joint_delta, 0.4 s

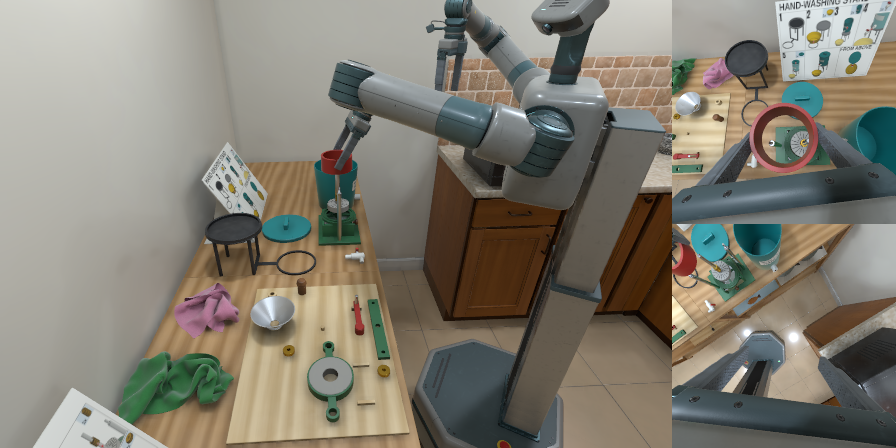R joints 121 55 -79 126 -53 108 -91, 396 -275 515, 0 0 -100, -19 -98 0, 128. L joints 106 13 -105 98 -102 92 -59, 667 55 318, 39 30 -87, 59 -81 -1, 107. Torso joints 845. Base. Camera 93 1114 771, 41 -76 -51, -88 -47 -1

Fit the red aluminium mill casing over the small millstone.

R500498500500500499502500 L459450485444454457462490 B500500500
